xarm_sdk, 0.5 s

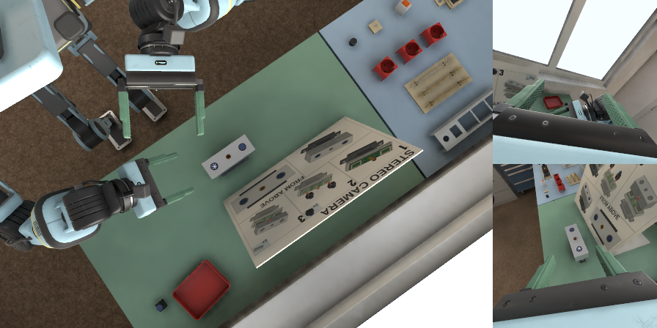R 528 112 195, 21 76 -62, 97 -25 3, 76. L 483 164 396, 80 -60 -7, -56 -78 26, 110. Base. Camera 650 206 992, -5 4 -100, 65 76 0
right.set_servo_cartesian([527.9, 111.8, 194.6, 177.5, -51.7, 77.5])
right.set_gripper_position(587)
left.set_servo_cartesian([483.0, 164.2, 396.3, 104.8, -74.2, 39.1])
left.set_gripper_position(850)
base.move(0.0, 0.0, 0.0)

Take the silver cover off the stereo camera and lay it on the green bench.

right.set_servo_cartesian([548.4, 178.1, 127.1, 179.6, -41.5, 84.2])
left.set_servo_cartesian([483.0, 164.3, 396.3, 104.7, -74.1, 39.1])
base.move(0.1, 0.1, 0.0)
